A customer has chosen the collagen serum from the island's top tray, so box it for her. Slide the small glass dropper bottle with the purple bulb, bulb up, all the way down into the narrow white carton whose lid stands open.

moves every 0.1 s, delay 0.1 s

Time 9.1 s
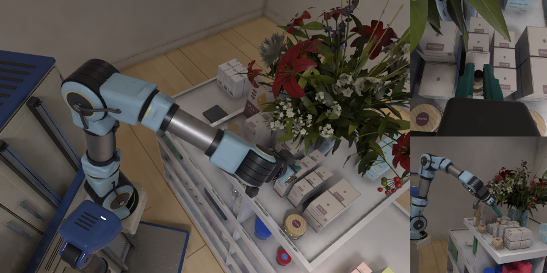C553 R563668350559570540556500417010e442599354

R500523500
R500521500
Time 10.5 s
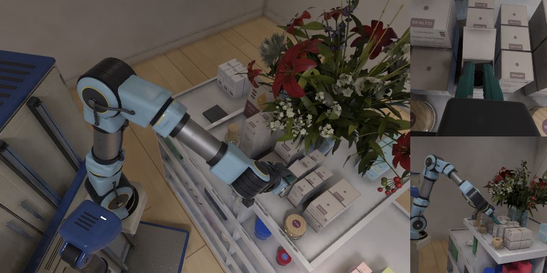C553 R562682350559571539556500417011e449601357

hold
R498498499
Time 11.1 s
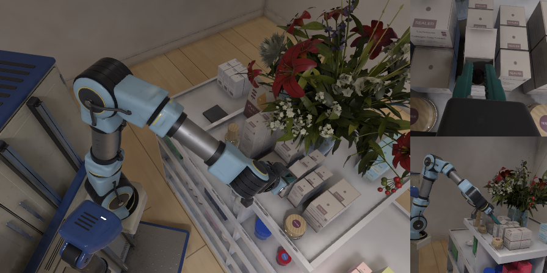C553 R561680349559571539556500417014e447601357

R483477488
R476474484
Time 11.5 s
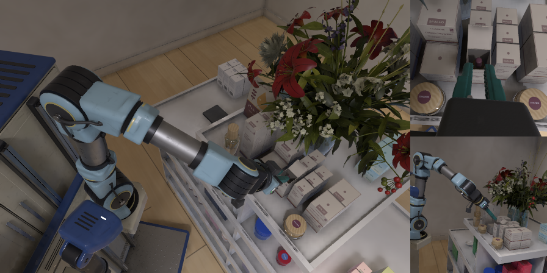C553 R553670344559570539556500417014e435598347

R474479483500499500540
R479485487500500500540
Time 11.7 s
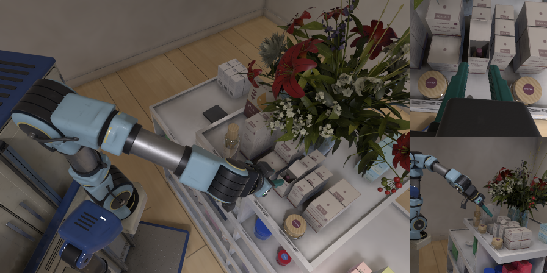C553 R547665340559571540556500417030e426598338

R485490491500500500540
R493494496500500500536
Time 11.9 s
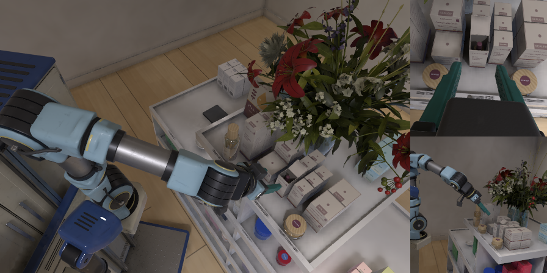C553 R543662337559570540556500417048e419599332

R498497498
hold
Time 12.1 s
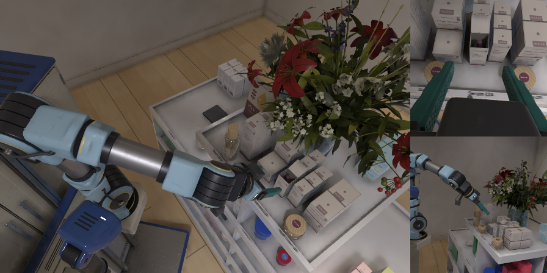C553 R542661336559570539556500417066e417599330

hold
hold
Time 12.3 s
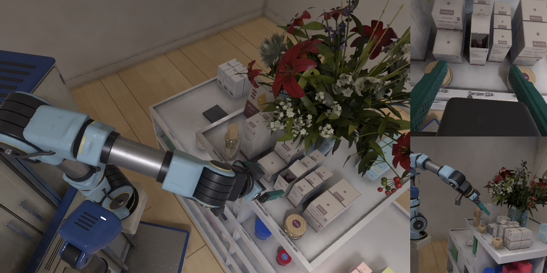C553 R542661336559570539556500417080e417599330

hold
hold
R500500501
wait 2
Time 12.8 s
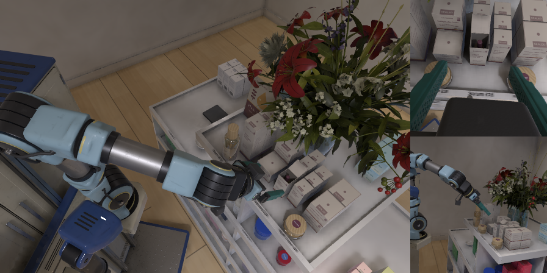C553 R542661336559570540556500417080e417599330

hold
hold
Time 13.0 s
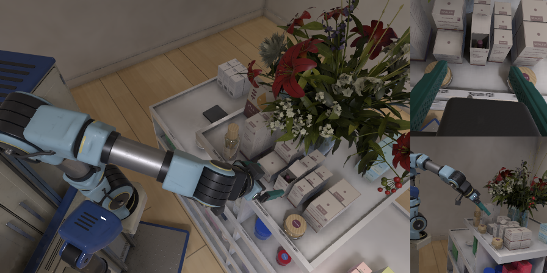C553 R542661336559570540556500417080e417599331

hold
hold
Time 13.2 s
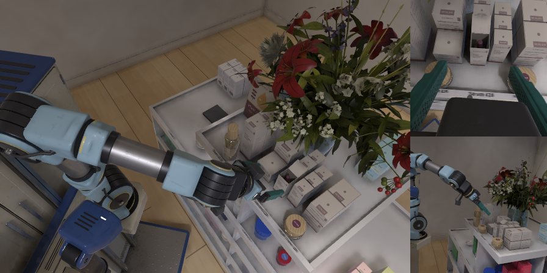C553 R542661336559570540556500417080e417599331

hold
hold
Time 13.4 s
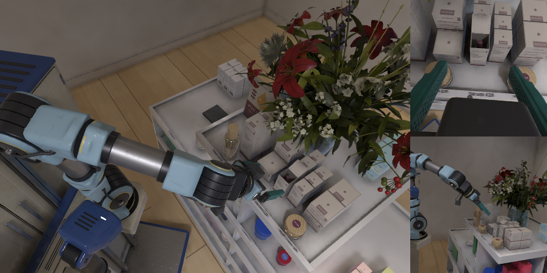C553 R542661336559570540556500417080e417599331

hold
hold
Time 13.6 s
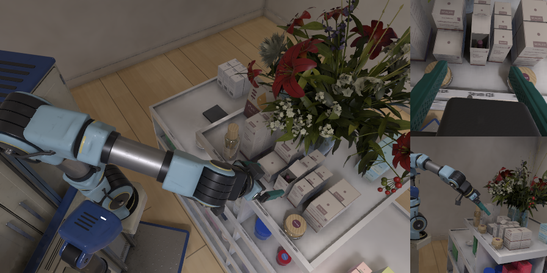C553 R542661336559570540556500417080e417599331

done
